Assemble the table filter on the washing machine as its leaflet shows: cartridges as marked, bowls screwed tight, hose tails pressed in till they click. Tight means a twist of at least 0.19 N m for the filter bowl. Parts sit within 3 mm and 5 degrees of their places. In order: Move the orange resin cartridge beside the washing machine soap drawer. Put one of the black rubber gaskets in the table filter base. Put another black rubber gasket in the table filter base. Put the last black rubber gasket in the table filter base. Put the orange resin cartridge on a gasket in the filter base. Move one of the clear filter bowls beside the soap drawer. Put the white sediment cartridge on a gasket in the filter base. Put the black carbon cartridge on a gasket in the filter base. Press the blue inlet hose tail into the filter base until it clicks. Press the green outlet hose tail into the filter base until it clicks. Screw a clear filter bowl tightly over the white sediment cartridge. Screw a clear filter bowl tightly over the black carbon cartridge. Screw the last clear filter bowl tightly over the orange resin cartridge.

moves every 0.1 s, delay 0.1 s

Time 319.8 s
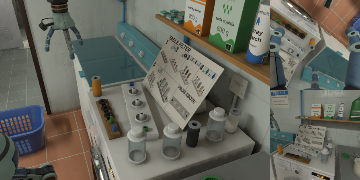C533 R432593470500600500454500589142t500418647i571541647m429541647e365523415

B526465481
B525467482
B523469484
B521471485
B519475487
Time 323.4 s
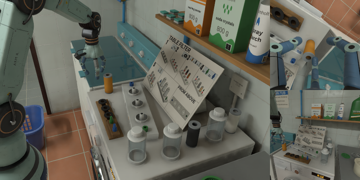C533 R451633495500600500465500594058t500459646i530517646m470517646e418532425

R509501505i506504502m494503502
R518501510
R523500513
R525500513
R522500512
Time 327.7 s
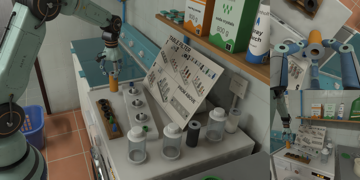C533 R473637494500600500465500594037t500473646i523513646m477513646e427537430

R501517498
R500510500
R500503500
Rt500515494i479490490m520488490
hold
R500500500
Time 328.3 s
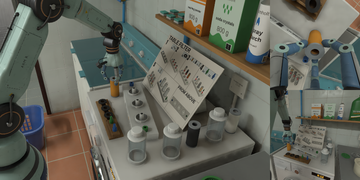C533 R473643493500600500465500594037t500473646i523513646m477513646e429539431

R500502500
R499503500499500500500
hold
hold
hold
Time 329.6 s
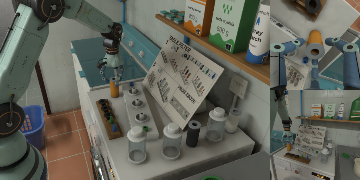C533 R473644494500600499465501594059t500462646i532518647m468518647e429539432

R500491500500501500500
R499475499500503500500
R492471489500512499500t500501500i497498499m503498499
R480479472500526500500t500507498i490494497m510494497
R473495463501536500500t500505500i496498500m505498500
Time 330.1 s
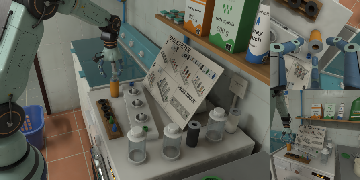C533 R471634490501600499478501598058t500463646i532518646m468518646e426536428

R475512464501541500500i498499501m503499501
R482524473500540501500i499499501m501500501
R489531483499536501500t500507498i490494497m510494497
R494533491499531501500t500503499i497498499m504498499
R498530496500525500500t500500501i502501501m497501501
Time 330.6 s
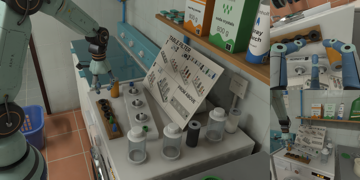C533 R460645475500600500548500588039t500471645i523513645m478513645e419530418

R499522498500517500500i505503502m494503502
R499509500500507500500t500498501
R500502500
hold
R500500500
R500504500
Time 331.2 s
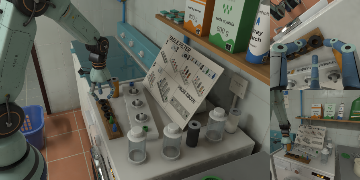C533 R460652475500600500565500576046t500469647i527515647m473516647e422532421

R499512500
R499518500
R500518500
R500512500
R500506500
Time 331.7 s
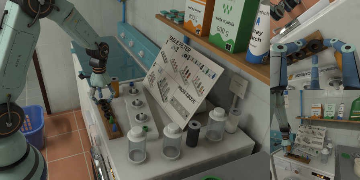C533 R460659475500600500565500576047t500469647i527515647m473516647e425534424

R500501500
hold
Rt500505500i496498500m505498500
hold
Rt500505500i496498500m505497500
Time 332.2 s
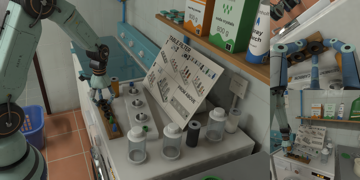C533 R460660475500600500565500576042t500471647i525515647m475515647e426535425

Rt500505500i496498500m504497500
Rt500505500i496497500m500499500
Rt500502499i497498499m503498499
Rt500506497i493495496m509494496
Rt500509496i488493494m515491494
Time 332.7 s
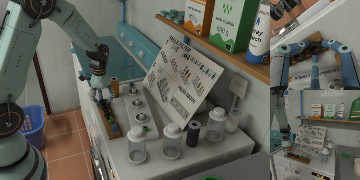C533 R460660475500600500565500576035t500475647i522513647m477513647e426535425

Rt500511496i487492494m515491493
hold
Ri487494495
hold
hold
R500484500
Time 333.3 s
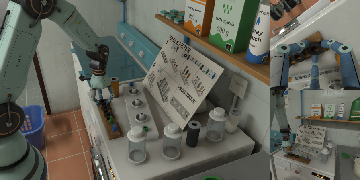C533 R460660475500600500565500576034t500476646i521512646m478513647e426535425

R501466501
R503455501
R507454502
R516457505
R526463508
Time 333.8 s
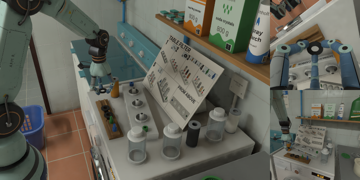C533 R461642475500600500565500576034t500476646i521513646m478512646e419530417

R536480512500499500500m515493494
R542498514
R545512515
R543519514
R538521512
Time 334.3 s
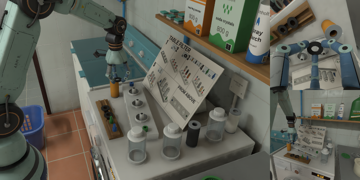C533 R481634481500600500564500577034t500476646i522513646m478513646e428535423

R534521511500499499500
R524519508
R516517505
R508510502
hold
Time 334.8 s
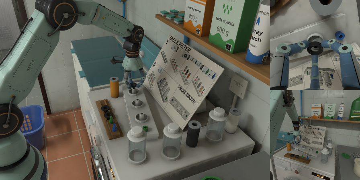C533 R497645486500600500563500577034t500476646i522513646m478513646e440546432

hold
hold
R499505500m515494493
R499510500
R500511500
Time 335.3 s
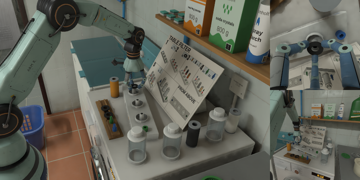C533 R497647486500600500563500577034t500476646i522513646m478513646e440547433

R500510500
R500506500
hold
hold
Rt500507497i489495496m511495496
Rt500502499i496498499m504498499
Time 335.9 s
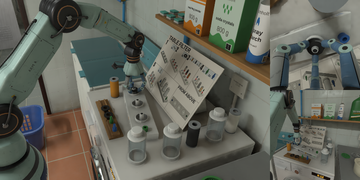C533 R497651486500600500563500577034t500476646i522512646m479513646e441547433

Rt500499500i501500500m499501500
Rt500497500i503502500m497502500
Rt500495500i504503500m496502500
Rt500491500i507504500m493504500
Rt500493500i505503500m495502500
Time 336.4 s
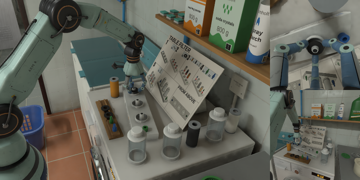C533 R497650486500600500563500577040t500473646i525514647m475515646e441547433

hold
R500498500
R499485499
R496471497
R485469488
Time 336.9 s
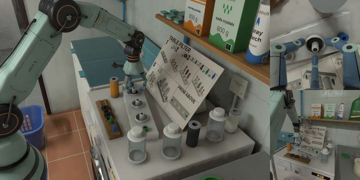C533 R497648486500600500564500577052t500466646i530517647m471517647e440546433

R473477478
R465490472500501501500
R462504470
R462512470
R462515471i499500500
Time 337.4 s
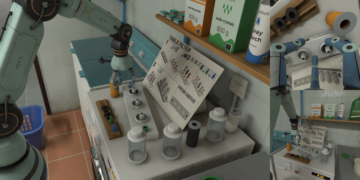C533 R482639475500600501564499577052t500466646i530517647m471517647e428534421

R467518475t500503500i495497499m505497499
R475520481500501500500i498499500m502499500
R483520487t500504500i495497499m505497499
R490518493t500499500i500500501m499500500
R496512497t500499500i501500500
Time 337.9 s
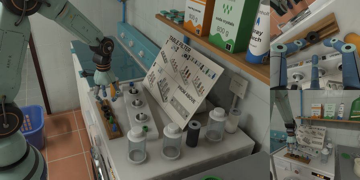C533 R466649463501600501565499576046t500469646i527515646m474515646e421529415

R499504499t500499500
Rm499501501
hold
R500501500
R500509500
R499516500
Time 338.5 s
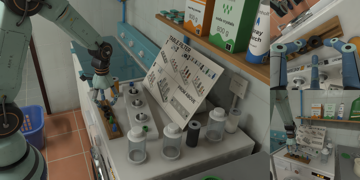C533 R465652462500600500565499576048t500468646i527516646m472516647e421530415

R499518500
R499515499
R500509499
hold
hold
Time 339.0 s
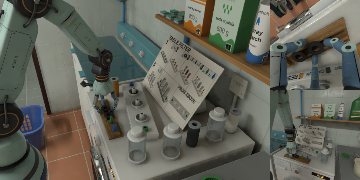C533 R465660462500600500565500576048t500468646i527516646m472516647e425532419

Rt500504500i496498500m505497500
hold
Rt500504500i496498500
Rt500504500i496498500m505497500
Rt500504500i496498500m505497500
Rt500499500i499499500m501500500
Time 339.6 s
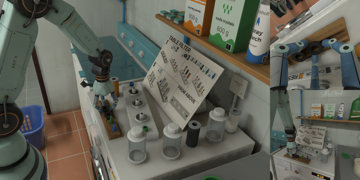C533 R465660462500600500565499576038t500473646i524513647m477513647e425532419

Rt500503499i495497498m506497498
Rt500508497i490495496m511494495
Rt500512496i486493494m515491493
Rm514492493
Rt500510496
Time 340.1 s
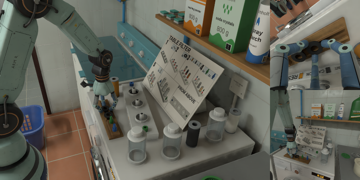C533 R465660461500600500565499576034t500474646i521512646m479512647e425532419

hold
Rm513492494
R501498500
R506487500
R513476500
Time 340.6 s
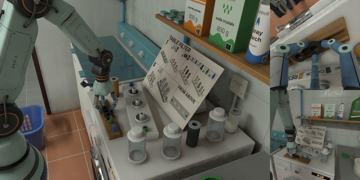C533 R465660461500600500565499576034t500474646i521512646m479512646e425532419

R527473500
R540475501
R548478500
R549482499499499500500
R546486500i488492494
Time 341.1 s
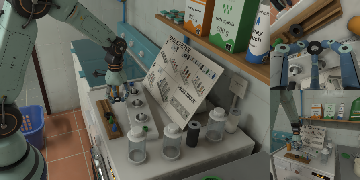C533 R482646461500600501565500576034t500475646i521513646m479512646e427533417

R542492501
R531503501500499499500
R519511500
R509509500
hold
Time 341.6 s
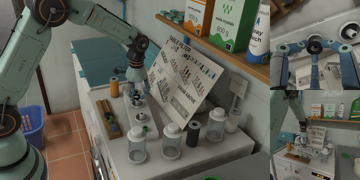C533 R501645461500600500563500577034t500475646i522512646m479512646e438539420

hold
hold
hold
R500505501
R500510501
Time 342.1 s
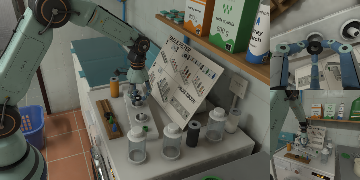C533 R502646461500600500563500577034t500475646i522512646m479512646e438540421

R500511501
R500510501
R499507501
hold
R500500500
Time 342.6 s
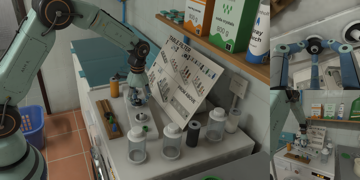C533 R502651462500600500563500577034t500475646i522512646m479512646e440541422

hold
Rt500507497i491493496m510495496
Rt500503499i497498499m503498499
Rt500499500i501501500m499501500
Rt500497500i502502500m497502500
Rt500495500i504503500m496502500
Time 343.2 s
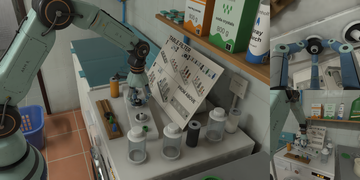C533 R501651462500600500563500577037t500473646i523513646m478513647e440541422

Rt500493500i506504500m492504500
Rt500495500m494504500
hold
R500498500m499501500
R499486499
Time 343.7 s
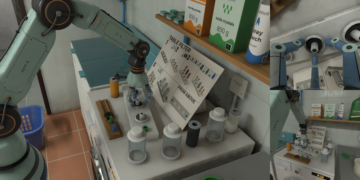C533 R502650462500600500563500577052t500466646i529517646m470517646e440541422

R495475498
R481478492
R467489486500501501500
R461502484
R460512485
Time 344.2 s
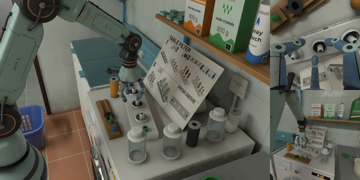C533 R491642458500600500564499577052t500466646i529517646m470517646e431535417

R462516485
R463517485500501500500
R468515487t500503500i495497499m505497499
R476512490i498499500m502499500
R487508494t500503500i495497499m505497499
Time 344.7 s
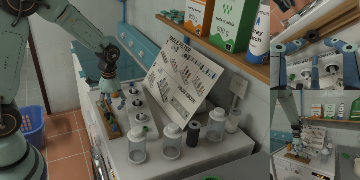C533 R471651450501600500565499576047t500468646i527516646m473516646e421529411

Rt500499500i501500500m499500500
R500500500t500500501i501500501m499500501
hold
R500501500
R500508500
R499516500
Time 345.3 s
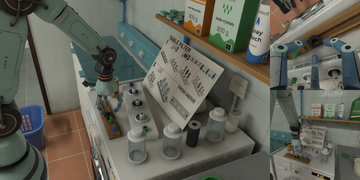C533 R470652449500600500565499576047t500469647i528516647m472515647e421529411

R500519500
R500516500
R500509500
R500502500
hold
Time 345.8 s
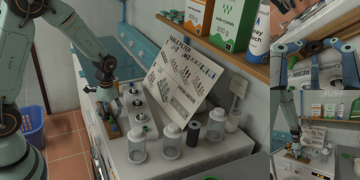C533 R470660449500600500565500576047t500469647i528515647m472515647e425531414

Rt500506500i495498500m505497500
hold
Rt500501500i495497500m506497500
Rt500499499i495497499m506497499
Ri495497499m502500499
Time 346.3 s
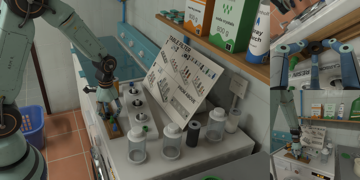C533 R470660449500600500565500576038t500473647i524513647m477513647e425531414

Rt500502499i498499499m502499499
Rt500507498i494497497m507496497
Rt500511497i490495495m511493495
Rt500509497i491495496m510494496
hold
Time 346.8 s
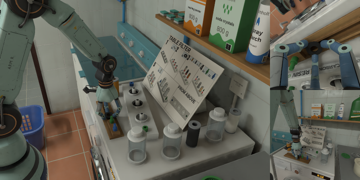C533 R470660449500600500565500576033t500473646i520511646m479512646e425531414

Rm510493496
hold
hold
R502483499
R507467498
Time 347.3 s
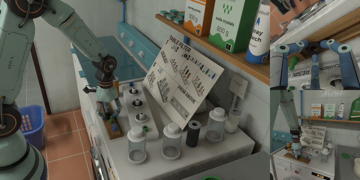C533 R470660449500600500565500576034t500473646i520511646m479513647e425531414

R520464493i491496497m511492495
R534469488t500510497i489495496m513491494
R544480485t500511496i488495495m514490493
R549489484499499500500i487494495
R549496484m514489493
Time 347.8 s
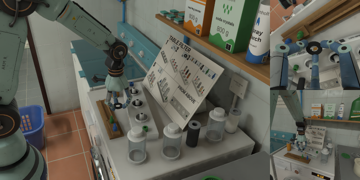C533 R483644444500600501565499576033t500473646i520511646m479513647e423529409

R546501485
R536507488m514490493
R523510493500499499500
R511507497
R503502499t500508497i492497497m510493495
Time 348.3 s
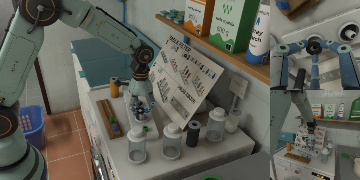C533 R505645437500600500563500577033t500473646i519511646m479512647e437536411

hold
Rm511492495
R500501501
R500505502
R500509502
